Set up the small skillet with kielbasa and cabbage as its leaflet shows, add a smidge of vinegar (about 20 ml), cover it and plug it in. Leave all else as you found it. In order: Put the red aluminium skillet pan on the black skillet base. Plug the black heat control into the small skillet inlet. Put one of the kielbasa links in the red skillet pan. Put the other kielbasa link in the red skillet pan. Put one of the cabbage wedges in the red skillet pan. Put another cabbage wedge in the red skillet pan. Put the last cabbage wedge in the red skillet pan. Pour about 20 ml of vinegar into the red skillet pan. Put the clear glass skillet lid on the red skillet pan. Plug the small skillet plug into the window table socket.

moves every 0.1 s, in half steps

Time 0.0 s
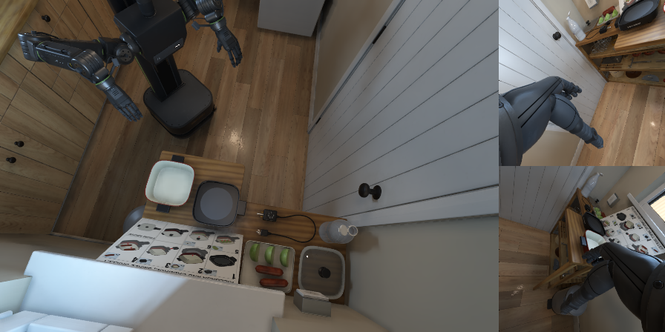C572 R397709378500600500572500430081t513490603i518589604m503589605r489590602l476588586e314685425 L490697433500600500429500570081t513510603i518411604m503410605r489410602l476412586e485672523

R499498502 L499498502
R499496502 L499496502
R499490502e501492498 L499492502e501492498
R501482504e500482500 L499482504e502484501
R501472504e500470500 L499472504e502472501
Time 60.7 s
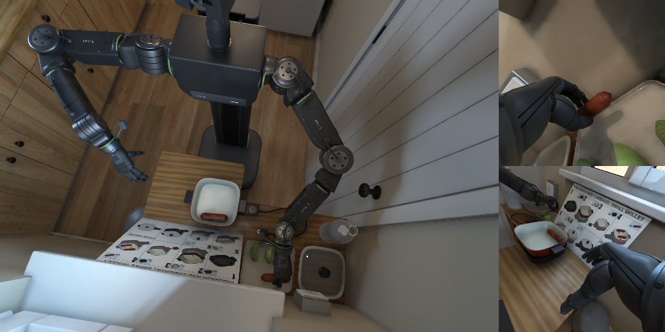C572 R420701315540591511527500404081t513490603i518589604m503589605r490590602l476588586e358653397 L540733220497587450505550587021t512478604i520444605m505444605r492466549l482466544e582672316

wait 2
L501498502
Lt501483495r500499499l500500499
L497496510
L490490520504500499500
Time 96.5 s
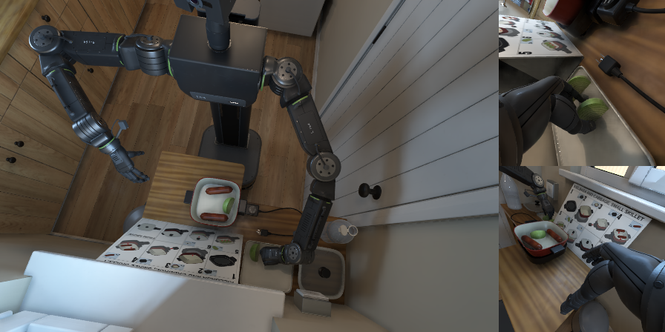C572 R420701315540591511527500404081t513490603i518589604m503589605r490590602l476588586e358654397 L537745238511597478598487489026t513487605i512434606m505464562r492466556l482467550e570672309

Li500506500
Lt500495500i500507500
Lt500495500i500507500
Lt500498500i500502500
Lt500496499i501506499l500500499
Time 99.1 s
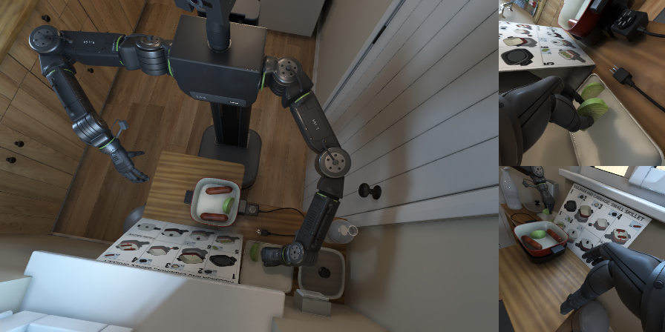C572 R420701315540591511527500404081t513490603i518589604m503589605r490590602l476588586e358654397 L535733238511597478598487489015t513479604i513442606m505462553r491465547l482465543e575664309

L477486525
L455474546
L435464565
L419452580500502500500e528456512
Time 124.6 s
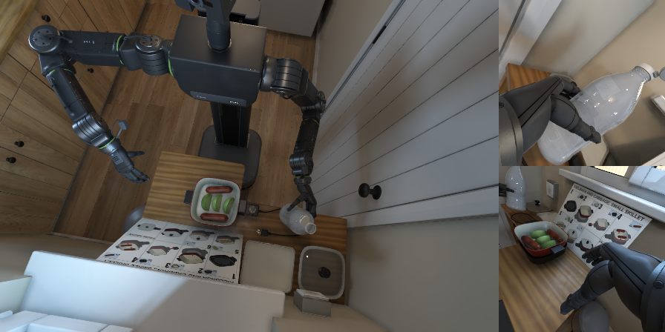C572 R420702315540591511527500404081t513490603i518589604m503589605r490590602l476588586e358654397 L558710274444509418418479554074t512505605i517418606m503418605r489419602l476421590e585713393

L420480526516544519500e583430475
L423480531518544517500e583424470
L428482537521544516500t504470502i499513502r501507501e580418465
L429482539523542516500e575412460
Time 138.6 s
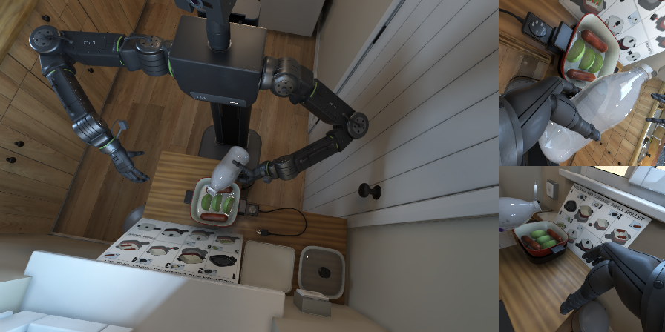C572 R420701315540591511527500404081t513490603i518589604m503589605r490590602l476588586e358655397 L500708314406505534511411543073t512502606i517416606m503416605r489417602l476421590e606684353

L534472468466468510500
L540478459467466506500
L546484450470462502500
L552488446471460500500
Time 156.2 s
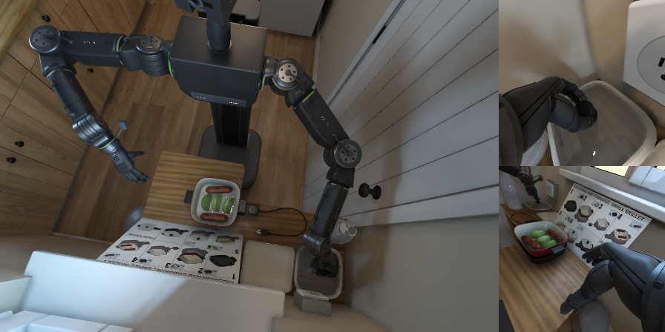C572 R420702315540591511527500404081t513490603i518589604m503589605r490590602l476588586e358654397 L583730224488592463405500532029t513480604i520440605m505438605r492464547l482464542e587672320

L386470540500520500500e508486502
L383468543500526500500e506490502
L395462542500532500500e512488507
L412454543499540502500
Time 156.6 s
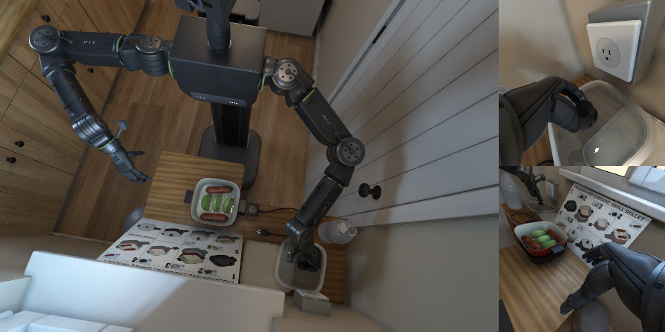C572 R420701315540591511527500404081t513490603i518589604m503589605r490590602l476588586e358654397 L563725231483592464410501544029t513480604i520440605m505438605r492464547l482464542e589670321

L426448544499546502500
L434446544501550502500
L437444543500552500500
L439444544500552500500t501481495i499511498
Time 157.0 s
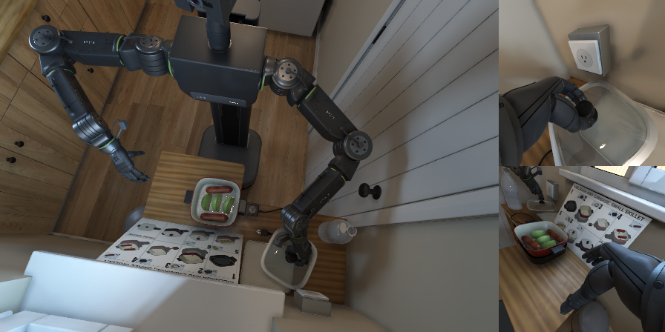C572 R420701315540591511527500404081t513490603i518589604m503589605r490590602l476588586e358654397 L552718238474592470425500566029t513480604i520440605m505438605r492464547l482464542e594666324

L439446542500552500500
L439448544500554500500
L437448543500554500500
L434450546500552500500
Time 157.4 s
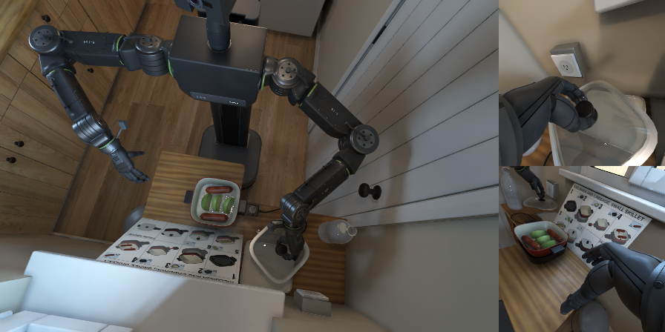C572 R420702315540591511527500404081t513490603i518589604m503589605r490590602l476588586e358654397 L543711244468592478444500583029t512480604i520440606m505438605r492464547l482464542e598663328

L426456553499550502500
L417466563499548502500
L407478575499548502500t503481494
L399488585500546500500
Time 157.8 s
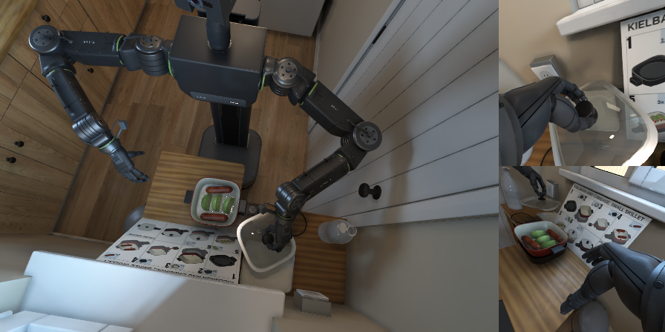C572 R420701315540591511527500404081t513490603i518589604m503589605r490590602l476588586e358654397 L528704255462592489472500596029t512480604i520440606m505438605r492464547l482464542e599662329

L391494589500546500500
L386496592500544500500e476506473
L382498593500544500500e468508466
L384500593500542500500e462512463
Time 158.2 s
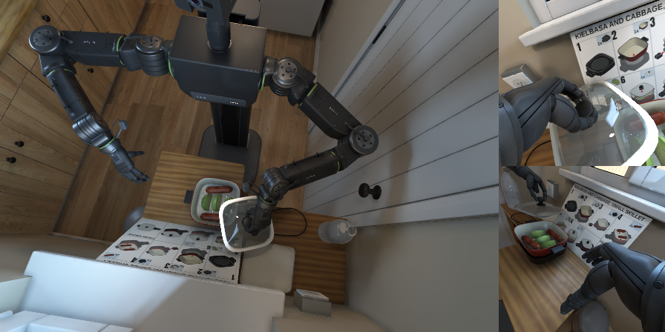C572 R420702315540591511527500404081t513490603i518589604m503589605r490590602l476588586e358654397 L510704269461592498496500600029t512480604i520440606m505438605r492464547l482464542e596663325

L387504588499542502500e455514459
L395510582499538502500
L405514568499534502500
L420516553500530500500
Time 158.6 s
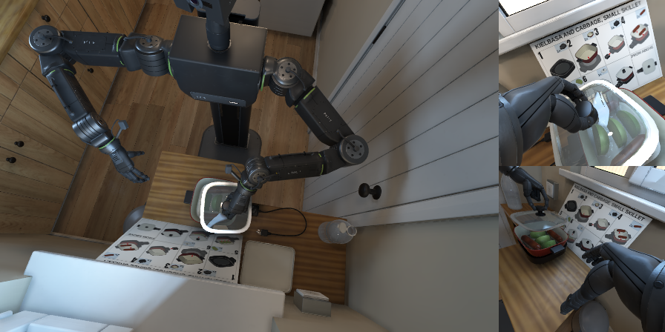C572 R420702315540591511527500404081t513490603i518589604m503589605r490590602l476588586e358654397 L494706282462592506515501599029t512480604i520440606m505438605r492464547l482464542e588666319

L439516535500522500500
L456514523502514501500
hold
L490500508499504502500
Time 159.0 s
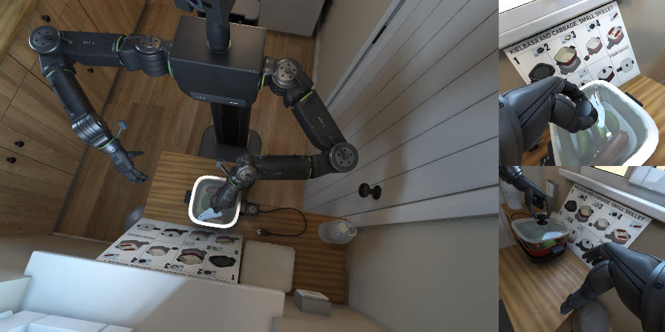C572 R420702315540591511527500404081t513490603i518589604m503589605r490590602l476588586e358654397 L484709287463592511527500596029t512480604i520440606m505438605r492464547l482464542e582669315

hold
Lt504481494
hold
hold
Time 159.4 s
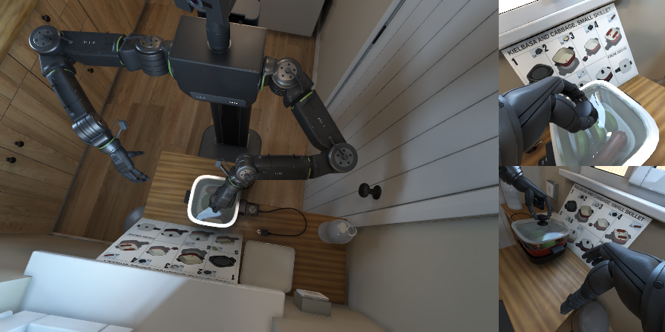C572 R420702315540591511527500404081t513490603i518589604m503589605r490590602l476588586e358654397 L483709288462592511528500596029t513480604i520440606m505438605r492464547l482464542e582669315

L501502502501500498500
L499506504500500494500
L497508505498498491500
L495508505497498489500
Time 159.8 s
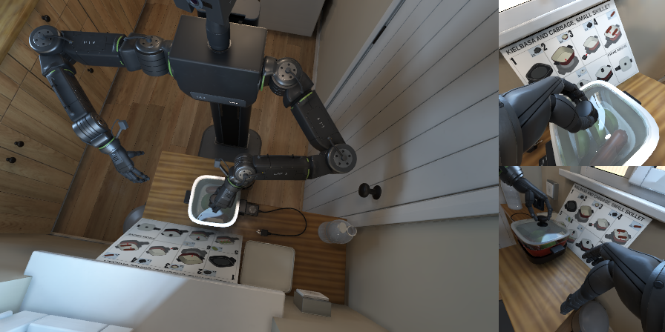C572 R420702315540591511527500404081t513490603i518589604m503589605r490590602l476588586e358654397 L483710288465593511528500596029t514480604i520439606m505438605r492464547l482464542e581670314

L495508505497498489500t502482495
L497510505496500491500
L498512506498500493500
L501514504
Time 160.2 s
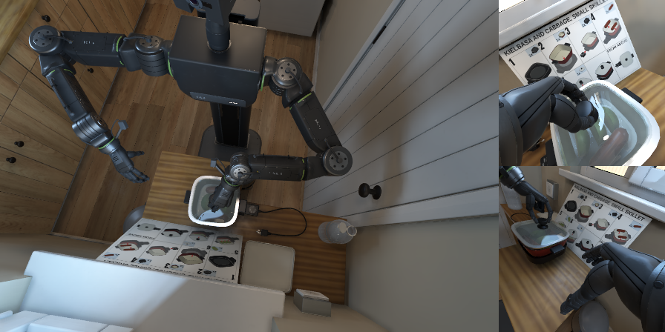C572 R420702315540591511527500404081t513490603i518589604m503589605r490590602l476588586e358654397 L482712288470595509528500596029t514480604i520440606m505438605r492464547l482464542e578670312

L501514502
L501512502
L501512502
L501512502
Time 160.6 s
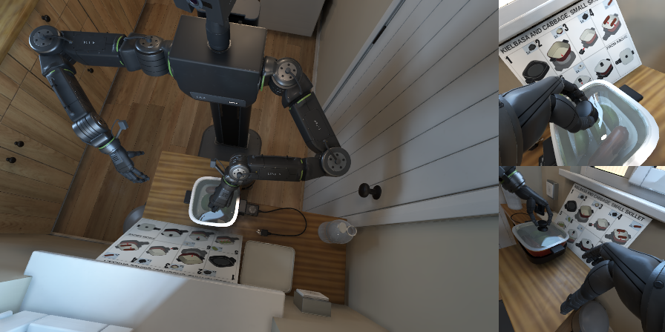C572 R420702315540591511527500404081t513490603i518589604m503589605r490590602l476588586e358654397 L482714289470595509527500596029t514480604i520440606m505438605r492464547l482464542e577671313

L501514502
L501496502t501481495
hold
hold
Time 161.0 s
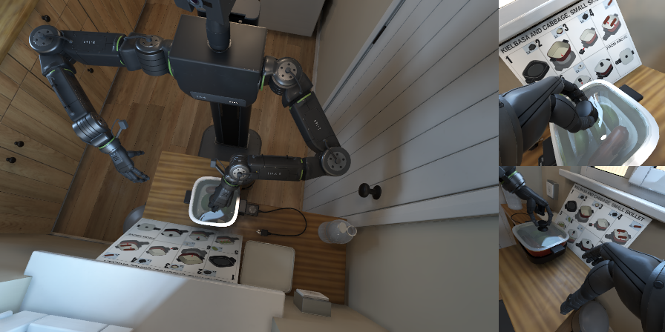C572 R420702315540591511527500404081t513490603i518589604m503589605r490590602l476588586e358654397 L482714289470595508527500596029t513480604i520440606m505438605r492464547l482464542e577672313

hold
hold
hold
L502500501t500489498i499506499m500504499
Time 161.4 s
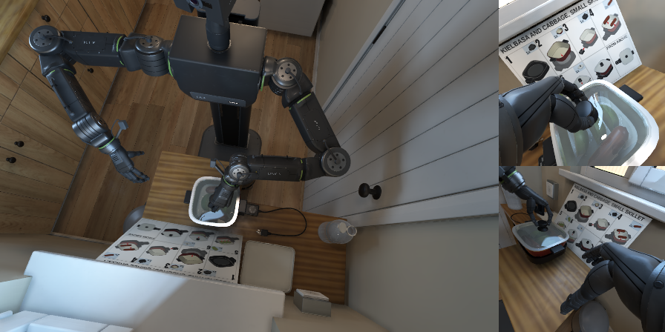C572 R420702315540591511527500404081t513490603i518589604m503589605r490590602l476588586e358654397 L482714289471595509527500596029t513480604i520440606m505438605r492464547l482464542e577672313

Lt500499500i500501500m500501500
Lt500501500i500499500m500499500
Lt500501500i500498500m500498500
Lt500501500i500498500m500497500
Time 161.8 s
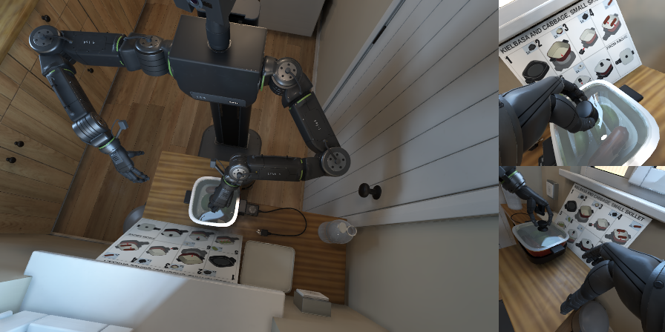C572 R420701315540591511527500404081t513490603i518589604m503589605r490590602l476588586e358654397 L482714288470595509527500596033t513483605i520438606m505437605r492464547l482464542e577672313

Lt500502500i500497500m500497500
Lt500509499i500492499m500492500r500501502l500501501
Lm500494500r500501503l500502504
Lt500506500i500496500m500497500l500501503
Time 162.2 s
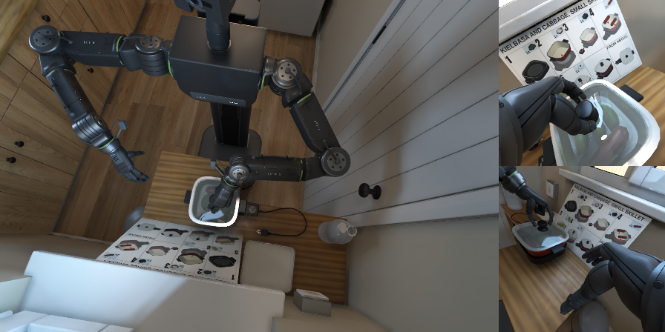C572 R420702315540591511527500404081t513490603i518589604m503589605r490590602l476588586e358654397 L482715288471595509527500596046t513489604i520431605m505430605r492465549l482466544e577672313

L501498502r500501505l501501505
L501496502
L501492502r500500504
L504484501r500500502
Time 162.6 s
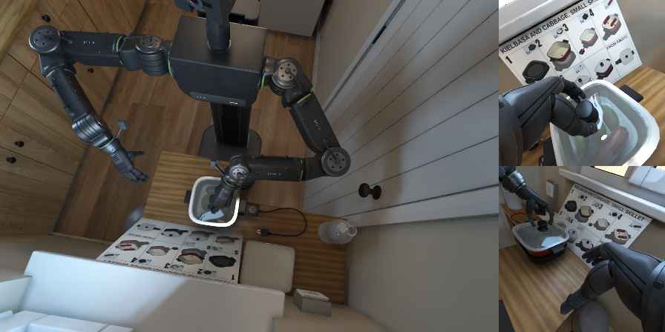C572 R420702315540591511527500404081t513490603i518589604m503589605r490590602l476588586e358654397 L482714288471595509527500596049t513491605i520431606m505430605r492466554l482467549e577672312

L508470500l500500501
L520464493501498504500r500500501
L540468482503496511500
L565486468505494520500
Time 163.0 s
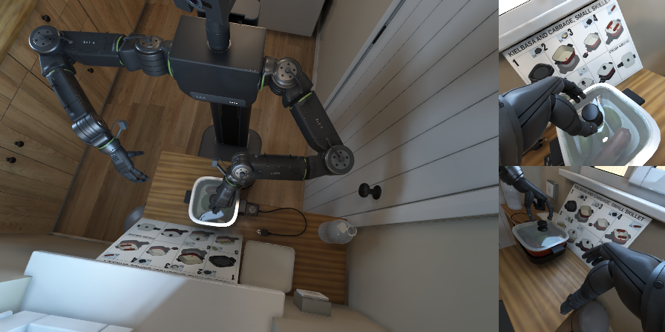C572 R420702315540591511527500404081t513490603i518589604m503589605r490590602l476588586e358654397 L484709287469595509527500596049t513491605i520431606m505430605r492466555l482467549e580669314

L591512456506494524500
L610532447505492526500e592494581
L619548443506492524500e584490581
L621554441504492522500
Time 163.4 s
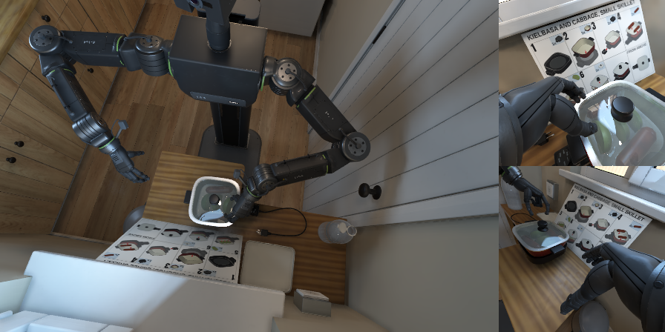C572 R420701315540591511527500404081t513490603i518589604m503589605r490590602l476588586e358654397 L497712280457590511524500597049t513491605i520431606m505430605r492466555l482467549e595668325

L621554441503494519500
L619556443503494519500
L619558441503494519500
L615560442504492524500
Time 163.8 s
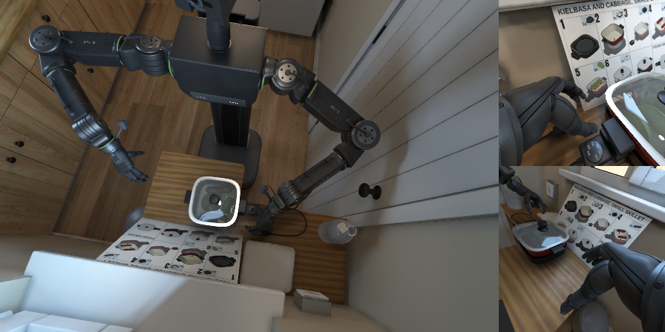C572 R420701315540591511527500404081t513490603i518589604m503589605r490590602l476588586e358654397 L518722270446583512521499598049t513491605i520431606m505430605r492466555l482467549e602667335

L611560441503490526500
L599552448503490528500
L577542459502490523500
L551528472499492518500
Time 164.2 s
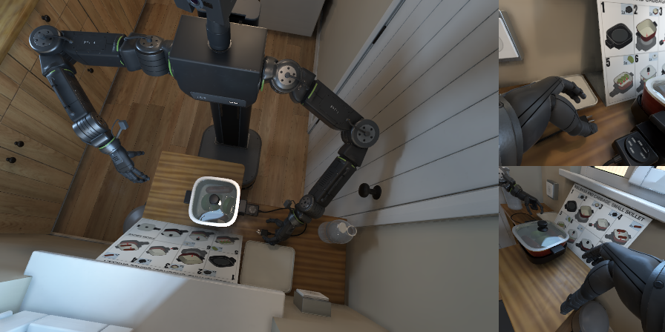C572 R420701315540591511527500404081t513490603i518589604m503589605r490590602l476588586e358654397 L534731261433574511516499599049t513491605i520431606m505430605r492466555l482467549e603671338

L526514486499496510500
hold
hold
hold
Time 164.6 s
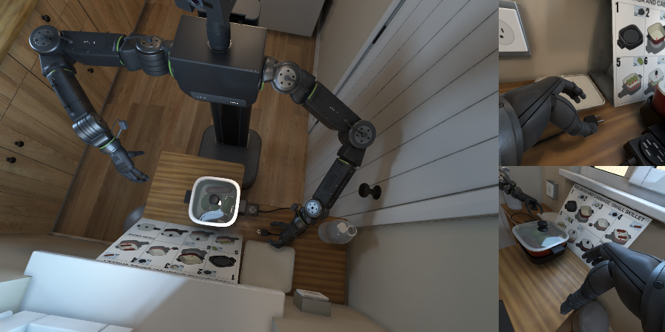C572 R420701315540591511527500404081t513490603i518589604m503589605r490590602l476588586e358654397 L537733259430571510514500599049t513491605i520431606m505430605r492466555l482467549e603674339

hold
hold
hold
L498500501
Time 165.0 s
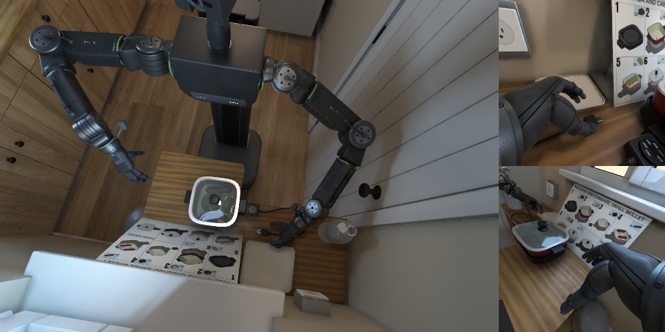C572 R420701315540591511527500404081t513490603i518589604m503589605r490590602l476588586e358654397 L537733259430571510514500599049t513491605i520431606m505430605r492466555l482467549e603674339

hold
hold
hold
L493514502t500498500i500502500m501502501
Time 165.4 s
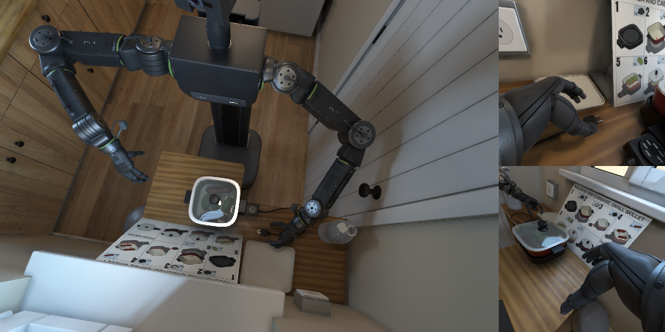C572 R420701315540591511527500404081t513490603i518589604m503589605r490590602l476588586e358654397 L537733259430571510514500599049t513491605i520431606m505430605r492466555l482467549e603674339

L488530505t500495500i500504500m501505501
L484552506i500505500m500505500
L482564506t499495500i500505500m500505500
L486560507t500498500i500502500m500502500
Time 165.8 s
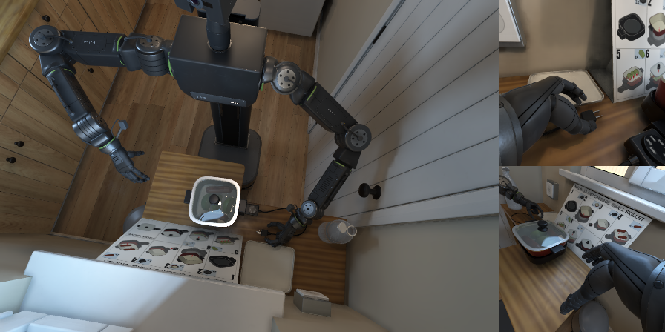C572 R420701315540591511527500404081t513490603i518589604m503589605r490590602l476588586e358654397 L535740259430571510514500599039t513487605i520435606m505435605r492466555l482467549e600678338

L493546504t500491499i499505499m500505499r500500499l500500499
L497526503t500499500i500501500m500501500r499500500l500501501
hold
Li500498500r500500501
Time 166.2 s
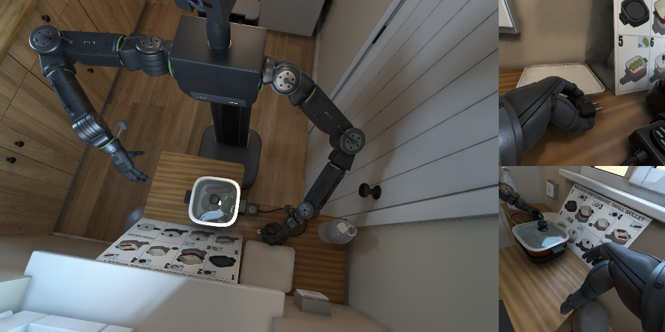C572 R420701315540591511527500404081t513490603i518589604m503589605r490590602l476588586e358654397 L534746259430571510514500599032t513482604i520438605m505438605r491466555l482467550e598683337

hold
hold
L501500502
L501502502
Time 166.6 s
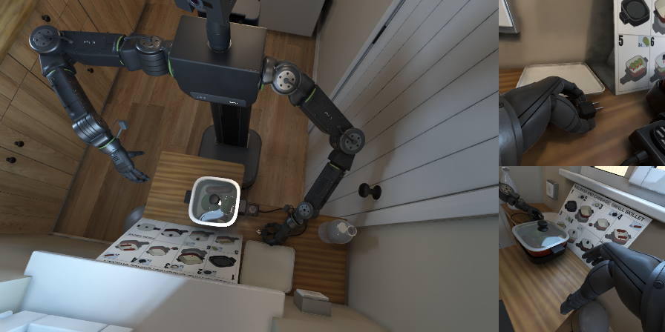C572 R420701315540591511527500404081t513490603i518589604m503589605r490590602l476588586e358654397 L534746259430571510514500599035t513485605i520437605m505437605r492466556l482468550e598683337

hold
hold
hold
Lt500494500i500505500m500505500
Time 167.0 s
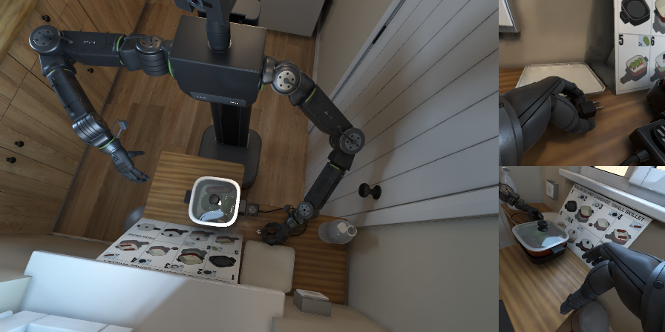C572 R420701315540591511527500404081t513490603i518589604m503589605r490590602l476588586e358654397 L534746260430571510514500599035t513485605i520437605m506437605r492466556l482468550e598683337

hold
Lm500506500
Lt500495500i500505500m500506500
Lt500496500m500506500
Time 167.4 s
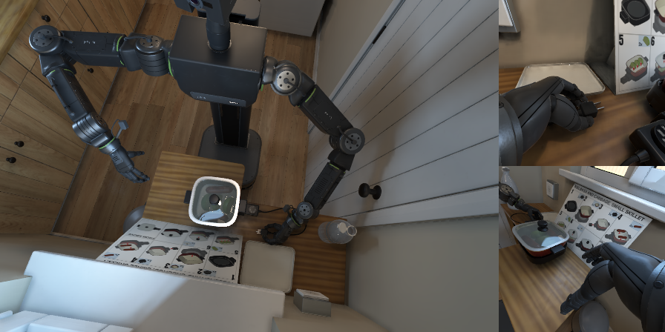C572 R420701315540591511527500404081t513490603i518589604m503589605r490590602l476588586e358654397 L534746259430571510514500599024t513479605i520442605m506442606r492466556l482468550e598683337

Lt500501500i500505500m500501500
Lt500495498i500501499m499503498r500500499l500500499
Lt501489497i500503499m499505498r500500498l500500498
Lt501486497m499506498r500500497l501500498
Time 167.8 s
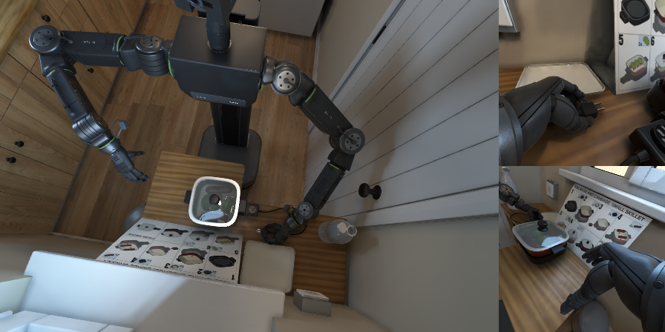C572 R420701315540591511527500404081t513490603i518589604m503589605r490590602l476588586e358654397 L534746260430571510514500599023t513479604i520443605m505444605r492466555l482468550e598683337

Lt501490498m500505498l501500498e495518509
Li499504499r500500498l501499498e493536519
Lr500500498l501500498e489550526
Lt500491498r500500498l500500498e485558531
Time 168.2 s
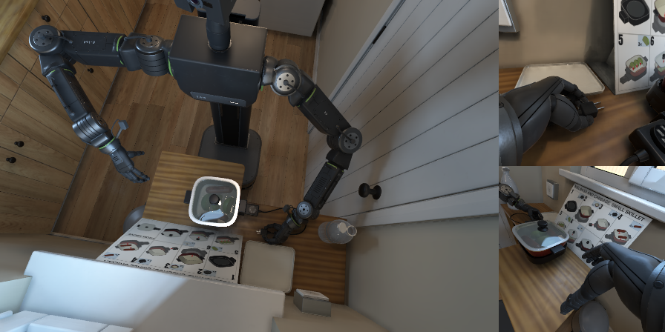C572 R420702315540591511527500404081t513490603i518589604m503589605r490590602l476588586e358654397 L534746260430571510515500599022t513478604i520443605m506444605r492466552l483467547e598687340

L500498500e479562532
Lr500500498l500500498e472568534
Le464572534
Le453576535
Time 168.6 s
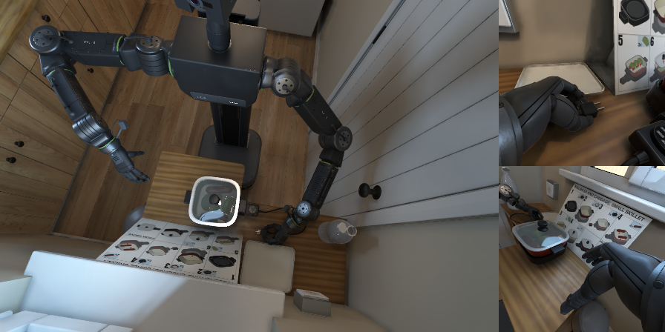C572 R420701315540591511527500404081t513490603i518589604m503589605r490590602l476588586e358655397 L533746259430571510515500599022t513478604i520443605m506444605r492466550l483467545e594698345

Lt501490498r500499498l500499499e441580534
Le430580531
L503500503t501489497i500505499m499506498l500499499e419580526
Lt501487497i499506499r500499499l500499499e414570518
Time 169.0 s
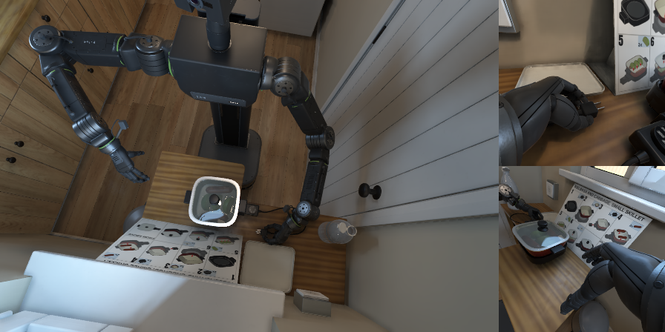C572 R420701315540591511527500404081t513490603i518589604m503589605r490590602l476588586e358654397 L534746259430571510514500599022t513478604i520443605m506444605r492465548l482466544e583710351

L501494502t501487496
L501484502i499506498m500507498
L502464499500498500500r499499499l500499500e494502498
L507448496500494500500t500492498i500504499m500505499
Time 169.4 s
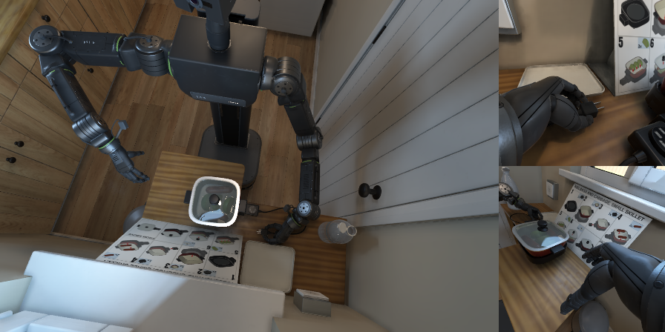C572 R420702315540591511527500404081t513490603i518589604m503589605r490590602l476588586e358654397 L534744259430571510514500599021t513478604i519443605m505444605r492465548l482465543e577716352

L515442490500484500500
L523444485498472499500
L530452479498462499500m500505498
L535458476500454500500
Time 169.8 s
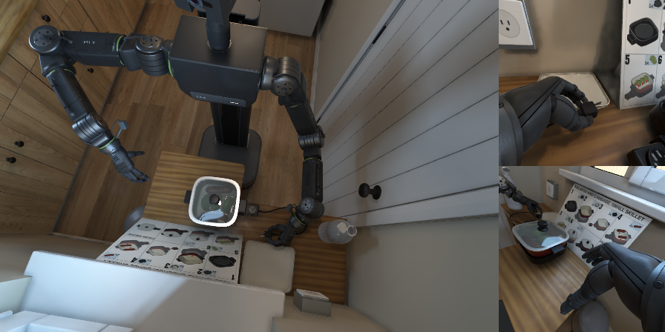C572 R420701315540591511527500404081t513490603i518589604m503589605r490590602l476588586e358654397 L537736257430571501501500600022t513478604i520443605m505444606r491464547l482465543e578715353

L540464475500452500500
L540464474499450502500
L540466474498450501500t500490498i499505499
L539466471498450499500t500488497m500506498
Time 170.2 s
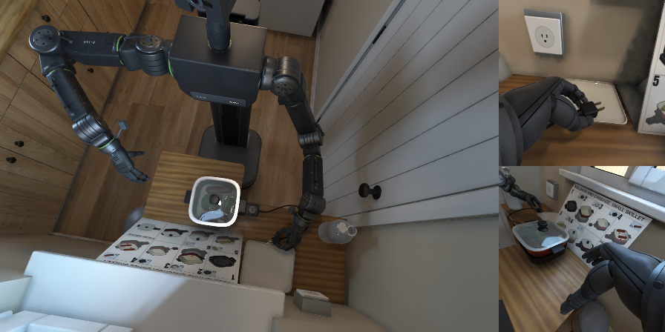C572 R420701315540591511527500404081t513490603i518589604m503589605r490590602l476588586e358654397 L544730252432571482474500596022t513478604i520443605m506444606r491464547l482465543e578716355

L539468471498450499500t500487496i499506498
L538466473500450500500m500507497
L538466473500448500500t501487497
L538466473500448500500
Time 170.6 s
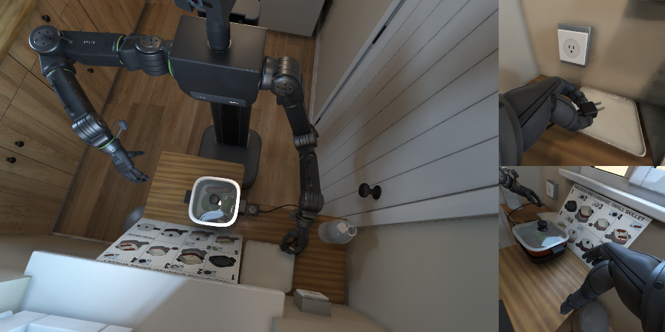C572 R420701315540591511527500404081t513490603i518589604m503589605r490590602l476588586e358654397 L550724246440571463448500585021t512478604i519444605m506444605r491464547l482465543e572719354

L536468472500448500500
L536466472498450499500
L537466471499450498500
L535466470501450498500
